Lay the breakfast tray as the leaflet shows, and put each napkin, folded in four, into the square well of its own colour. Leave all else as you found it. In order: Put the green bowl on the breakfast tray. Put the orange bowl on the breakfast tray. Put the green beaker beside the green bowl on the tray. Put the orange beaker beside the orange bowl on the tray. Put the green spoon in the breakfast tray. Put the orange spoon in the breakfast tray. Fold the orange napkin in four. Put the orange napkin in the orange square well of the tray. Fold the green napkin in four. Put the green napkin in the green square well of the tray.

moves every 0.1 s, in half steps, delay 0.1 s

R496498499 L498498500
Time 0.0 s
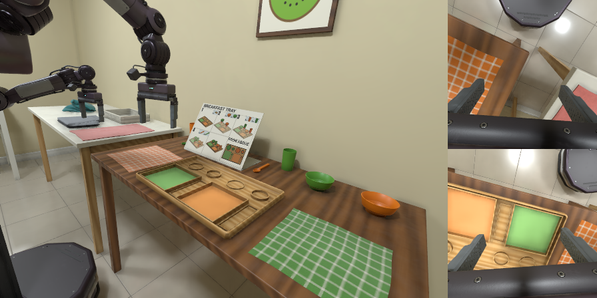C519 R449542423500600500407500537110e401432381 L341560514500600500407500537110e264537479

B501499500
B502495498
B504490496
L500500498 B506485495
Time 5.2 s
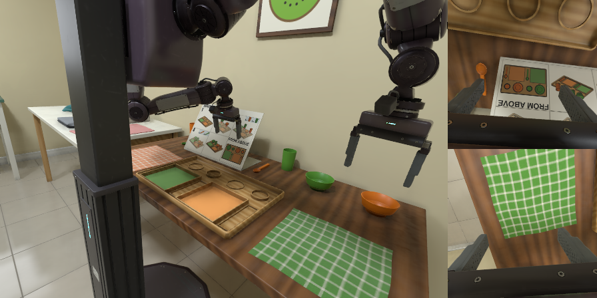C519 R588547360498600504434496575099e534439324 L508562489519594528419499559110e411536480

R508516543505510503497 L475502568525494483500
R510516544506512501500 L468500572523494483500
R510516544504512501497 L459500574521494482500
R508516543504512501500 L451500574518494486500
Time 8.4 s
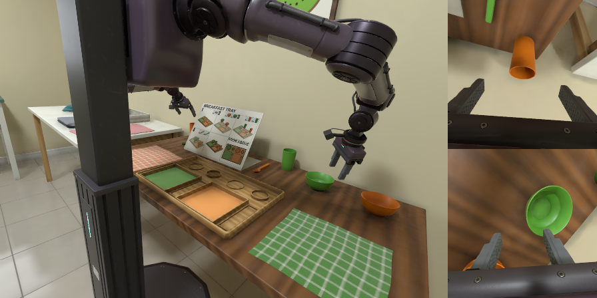C519 R610577433498595530494470595060e563486360 L445562603529577557411501545110e379517500

hold
R499498498
L497498497
hold
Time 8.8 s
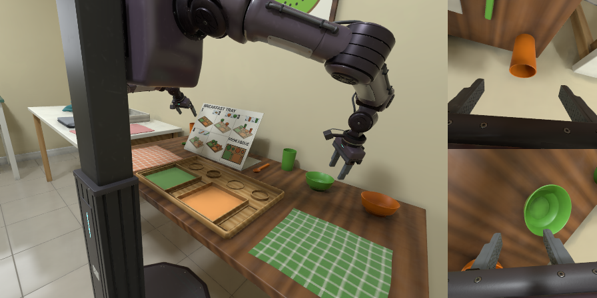C519 R610577433498595530495470595060e563486360 L445562603529577557411501545110e380517501

hold
R499498498
R497498497 L497498497
hold
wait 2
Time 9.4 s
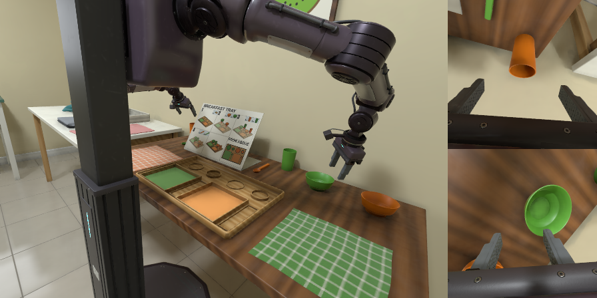C519 R610577433498595530495470595060e563486360 L445562603529577557411501545110e379517500

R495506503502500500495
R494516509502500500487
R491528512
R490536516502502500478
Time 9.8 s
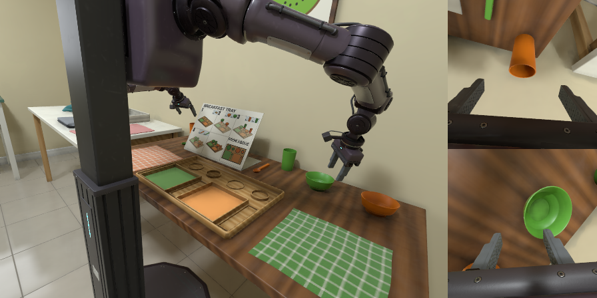C519 R609581435498595531495469595058e563488362 L445562603529577557411501545110e379517500

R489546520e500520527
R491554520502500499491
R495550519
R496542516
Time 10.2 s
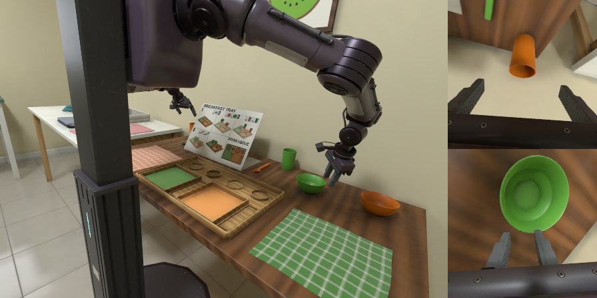C519 R608591439498595532495468595034e563492366 L445562603529577557411501545110e379518500

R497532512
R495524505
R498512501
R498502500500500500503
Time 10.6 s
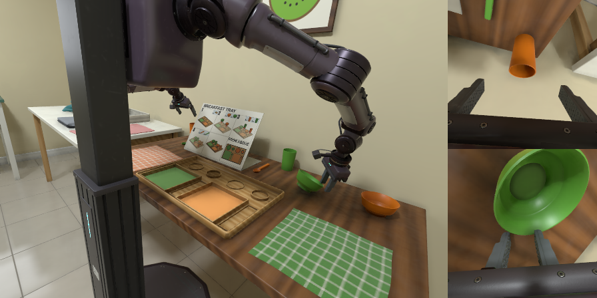C519 R607598441498595532495468595034e562496371 L445562603529577557411501545110e379518500

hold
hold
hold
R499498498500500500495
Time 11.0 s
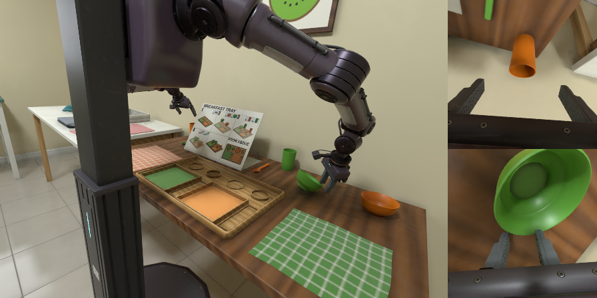C519 R607598441498595532495468595037e562496372 L445562603529577557411501545110e379518500

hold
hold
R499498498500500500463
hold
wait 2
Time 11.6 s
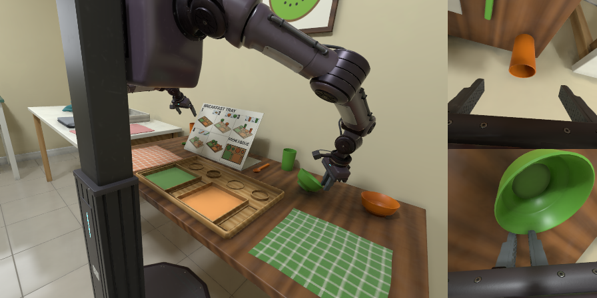C519 R607597441498595532495468595002e562496372 L445562603529577557411501545110e379518500

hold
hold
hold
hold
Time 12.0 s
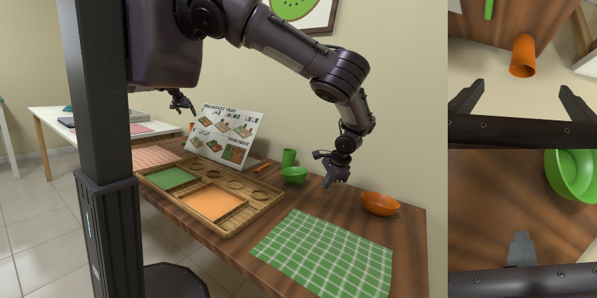C519 R607598441498595532495468595000e562496372 L445562603529577557411501545110e379518500

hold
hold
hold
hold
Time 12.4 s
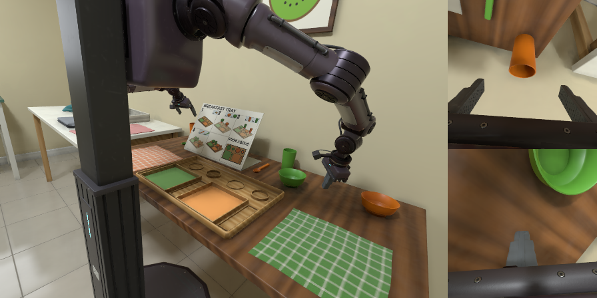C519 R607598441498595532495468595000e562496372 L445562603529577557411501545110e379518500

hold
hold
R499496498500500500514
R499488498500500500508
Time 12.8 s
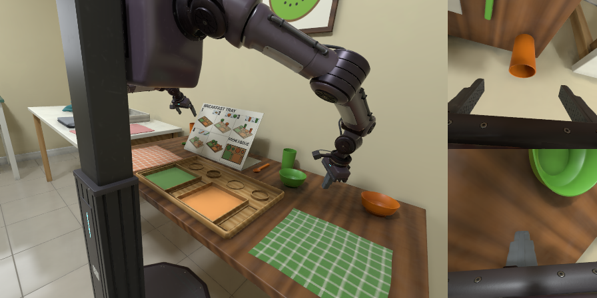C519 R607597441498595532495468595000e562496372 L445562603529577557411501545110e379518500

R499474496500500498520
R498460491
R497448489500500500529
R497434489
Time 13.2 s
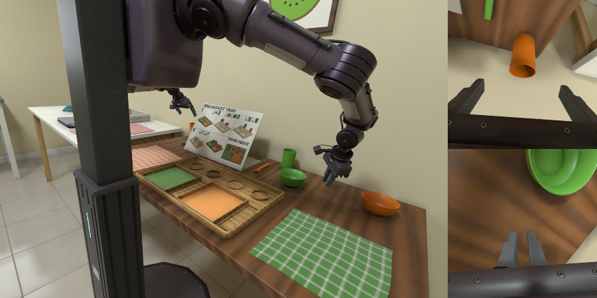C519 R607589440498595532495468595014e563493366 L445562603529577557411501545110e379518500

R491428485500500500538
R475430486
R456440487502500500512
R439460487
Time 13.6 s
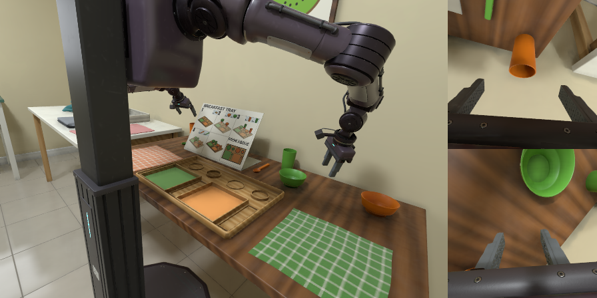C519 R602575437499595533495467594055e562485356 L445562603529577557411501545110e379518500

R431478487
R424488490
R423492494500500502500
R432496493
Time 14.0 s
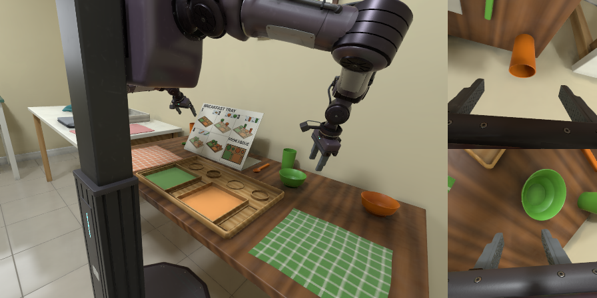C519 R586571435499595532495467594055e559480348 L445562603529577557411501545110e379518500

R441496496
R456498495
R470498495
R484498496
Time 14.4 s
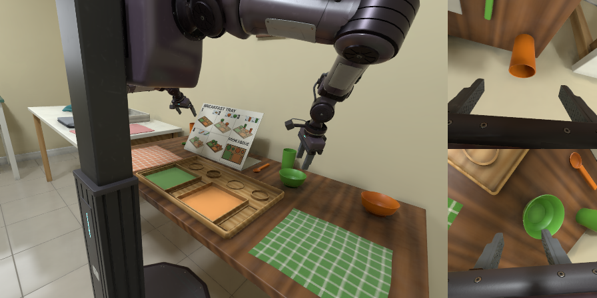C519 R576571435498595532495467594055e558478345 L445562603529577557411501545110e379518500

hold
hold
hold
R502504500500498500500
R503510503500496500503
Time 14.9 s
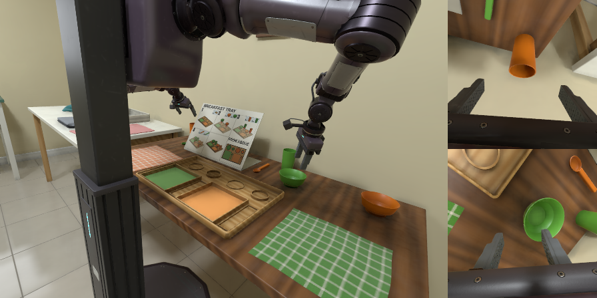C519 R576571435498595532495467594055e558478345 L445562603529577557411501545110e379518501

R506518508500492500500
R512524509500490498495e507516522
R514530512500488500500
R517534514500486500490
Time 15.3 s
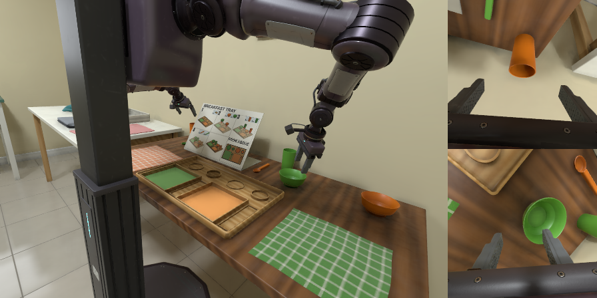C519 R579577437496595532488468594058e560482349 L445562603529577557411501545110e379517500

R517538516500486500500
R515536514500486498493
R514532512500488498500
R512526511500490500500
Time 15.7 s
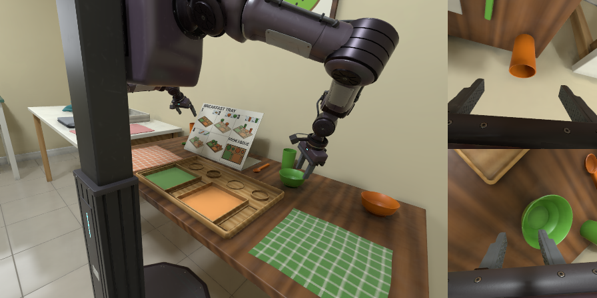C519 R582584441493595532479468592046e560487355 L445562603529577557411501545110e379517500

R508518508500492500500
R505512505500494500500
hold
R500500500
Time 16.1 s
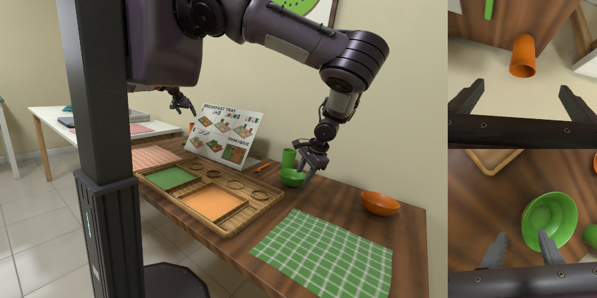C519 R584588443490595531474468591046e561491360 L445562603529577557411501545110e379517500

hold
hold
R499502498
R498506500
R498510501
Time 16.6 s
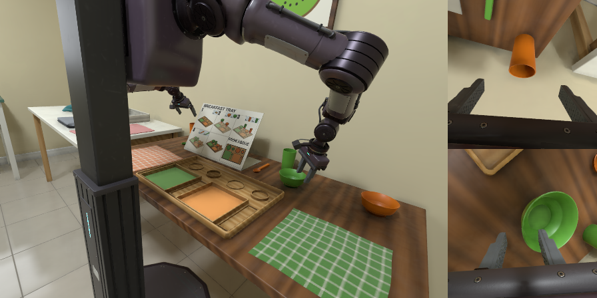C519 R584589443491595531474468591046e561491360 L445562603529577557411501545110e379517500

R498512501
R497516503
R497518505
R497518505
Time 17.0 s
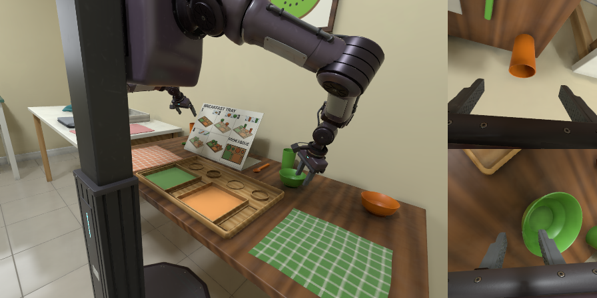C519 R584593444491595531474468591046e561493362 L445562603529577557411501545110e379517500

R497516505
R497514505
R497514503
R498512501
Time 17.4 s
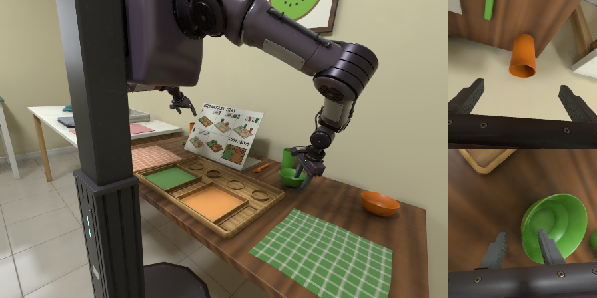C519 R583596445491595531474468591046e560495363 L445562603529577557411501545110e379517500

R496508501
hold
hold
hold
R500498498500500498460
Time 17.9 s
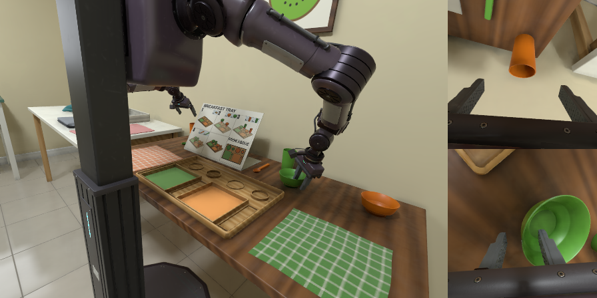C519 R583598446491595531474468591046e560496364 L445562603529577557411501545110e379517500

R500498498500500498460
R498498500500500500460
hold
hold
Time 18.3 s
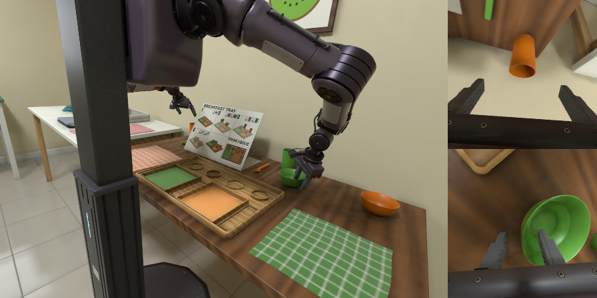C519 R583598446491595531474468591043e560496364 L445562603529577557411501545110e379517500

R499500498500500500464
hold
R499498498
hold
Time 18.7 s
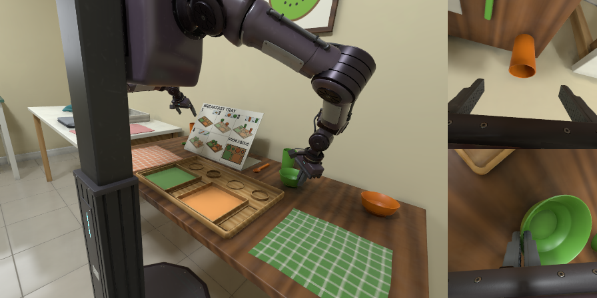C519 R583598446491595531474468591004e560496364 L445562603529577557411501545110e379517500

hold
hold
hold
R499488498
R499474498
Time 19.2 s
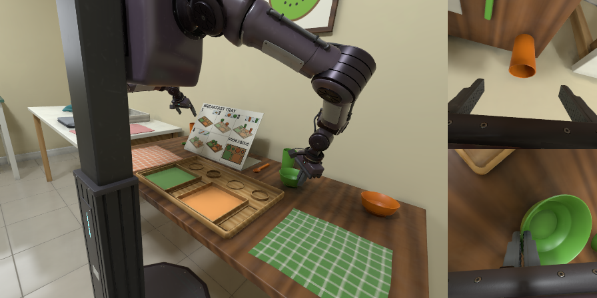C519 R583597446491595531474468591003e560496364 L445562603529577557411501545110e379517500

R499460498
R499450498
R492440498502498500500
R480436499502494500500
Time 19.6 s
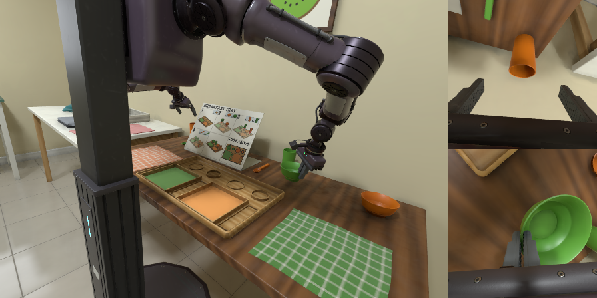C519 R582586445491595531473467591003e561491360 L445562603529577557411501545110e379517500

R455448497500490500500
R435470496500486500500e503484488
R426486498500486500500e502490492
R424492500500484502500
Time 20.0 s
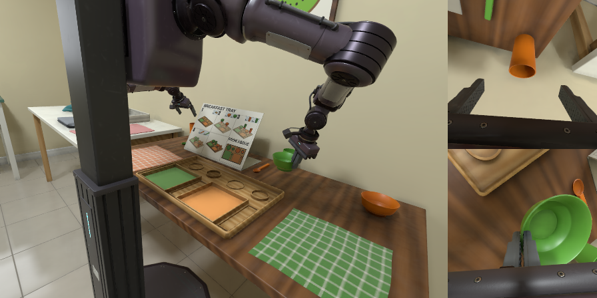C519 R572579445489595530466468588003e561487357 L445562603529577557411501545110e379517500

R422498497500484502500
R422500497502484500500
R424498500502484500500
R424498500500484500500
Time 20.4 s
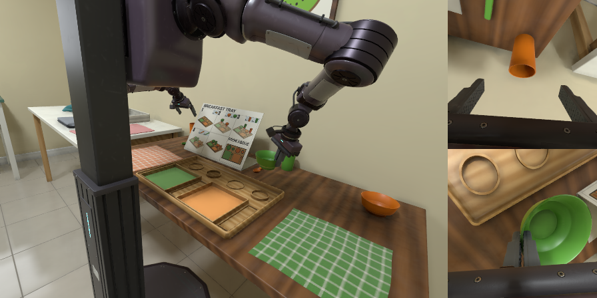C519 R553579446485595529454467583003e561488355 L445562603529577557411501545110e379517500

R423500504500484500500
R422502508500486502500
R425502512500486502500
R428502515500486500500
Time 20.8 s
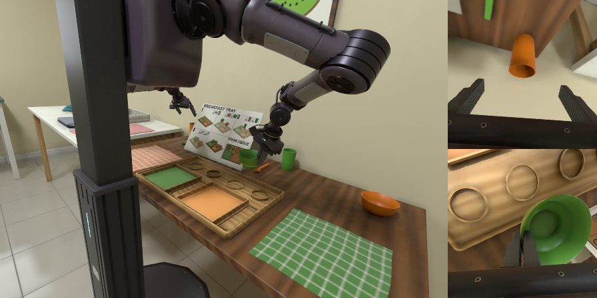C519 R536579448481595526445468577003e560492359 L445562603529577557411501545110e379517500

R428502517500488500500
R427502519502490500500
R428502524502490500500e497530547
R431502528500490500500
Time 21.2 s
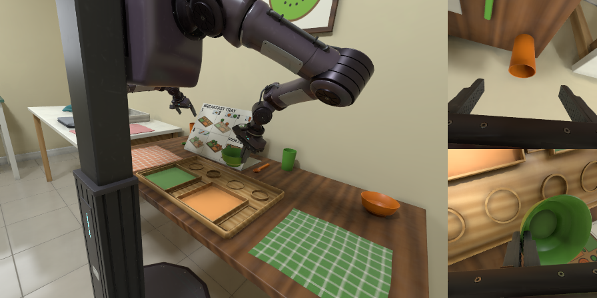C519 R520580453479595525439467572003e560499367 L445562603529577557411501545110e379518500

R435502531500492500500
R434504533500492500500
R436506534500492500500
R436506536502492500500
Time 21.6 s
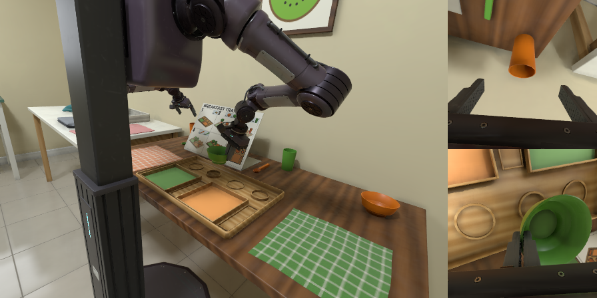C519 R506581461478595523434468568003e557507380 L445562603529577557411501545110e379518500

R438506534502494500500
R439506532500494500500
R445504530500494500500
R456502526500494500500e482510549
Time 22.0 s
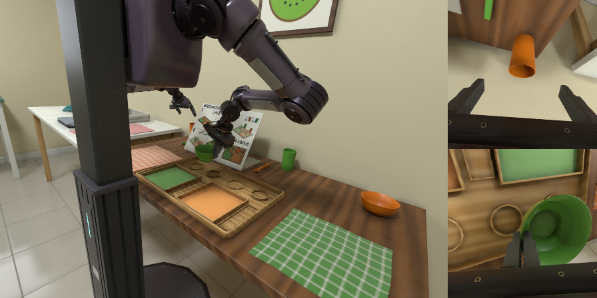C519 R493583469477595522431468565003e551513392 L445562603529577557411501545110e379518500

R467502519
R476500513502498500500
R486500505
R496498499
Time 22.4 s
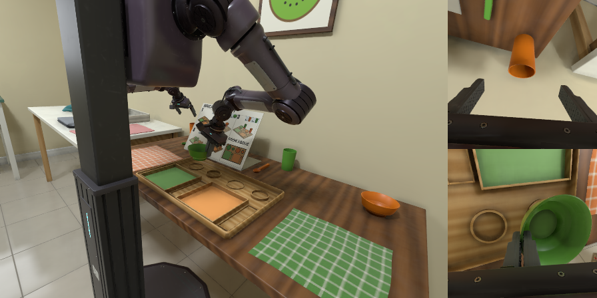C519 R487583473476595522430468563003e549515398 L445562603529577557411501545110e379517500

hold
hold
hold
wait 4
R500502500
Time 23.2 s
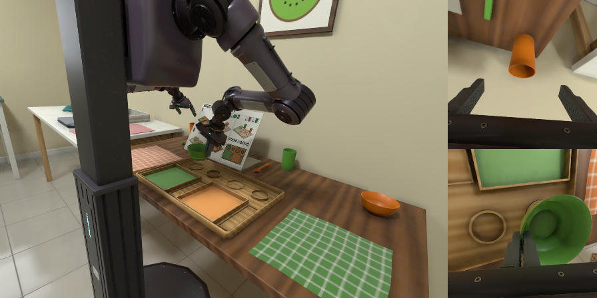C519 R487583473476595522430468563003e549515398 L445562603529577557411501545110e379517500

R498506501
R495510503499500498500
R493512504
R490516508499500498500
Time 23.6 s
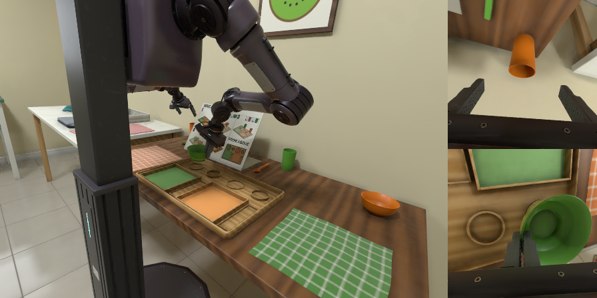C519 R486586474477595521429469564003e547516400 L445562603529577557411501545110e379517500

R489520510499500498500
R489520510501500496500
R492522508501500496500
R495522505
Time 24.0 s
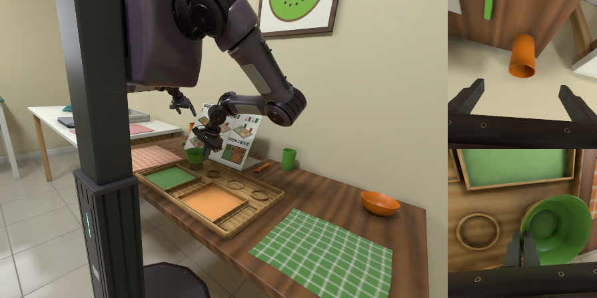C519 R484591477480596520429471564003e544517403 L445562603529577557411501545110e379517500

R498522501
R500522500500500500500
R500520498
R499514498
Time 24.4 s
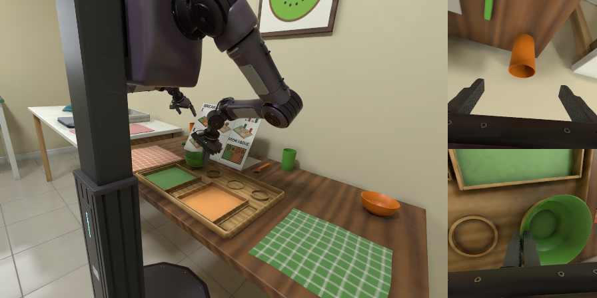C519 R484595478480596520428472564003e543518403 L445562603529577557411501545110e379517500

R499508498
hold
hold
hold
R497508495
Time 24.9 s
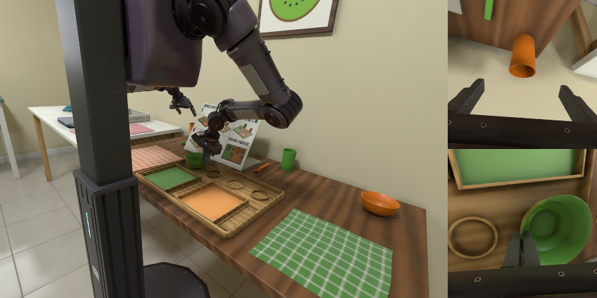C519 R484596478480596520428471564003e543519403 L445562603529577557411501545110e379517500

R495510495
R496512493
R494514492
hold
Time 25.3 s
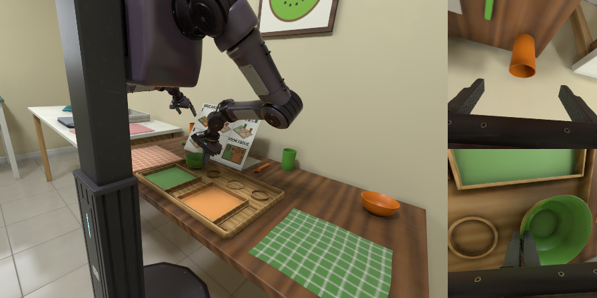C519 R484596478480596521429471564003e543519403 L445562603529577557411501545110e379517500

hold
R494514492498498501527
hold
hold
hold
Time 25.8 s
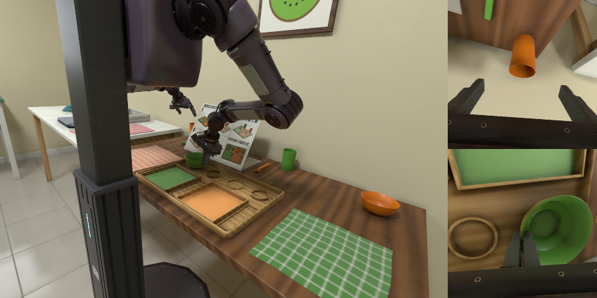C519 R484596478480596521429470563003e543519402 L445562603529577557411501545110e379517500

hold
R497508497498500500500
hold
hold
